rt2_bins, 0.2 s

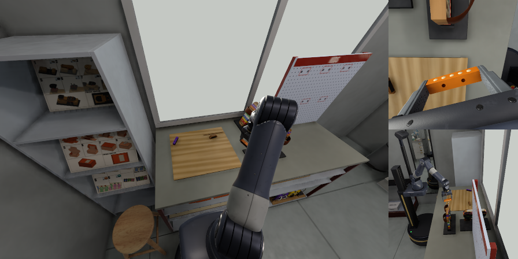R 498 -318 190, 1 -1 -100, -95 -30 0, 91. Base. Head -12 43. Camera 23 135 843, 72 -15 -68, -20 -98 0

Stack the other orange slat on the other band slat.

0 130 108 149 128 125 61 69 128 128 128 128 128
